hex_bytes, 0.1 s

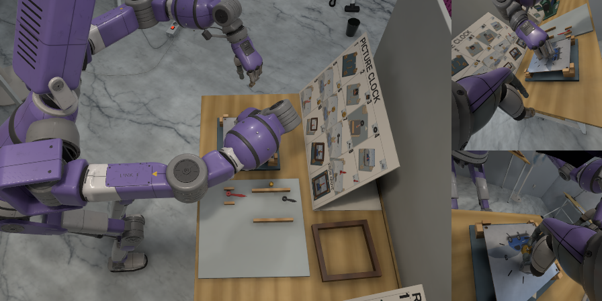R 34 1006 631, 0 100 0, -69 0 72, 8, tips 17 31 106, 18 63 109, 7 44 74, -10 40 66. L 32 966 821, 0 100 -1, -64 1 77, 16, tips 15 -25 125, 15 -68 125, 6 -43 74, -10 -41 66. Base. Camera 1043, -3 86 50, 100 4 0

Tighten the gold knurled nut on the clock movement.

8057FD7FF80E803A65EEA80B7E77F680E7D07F7800800800800800800800800800800800800D6D800800800800800800800800800800800800800800800
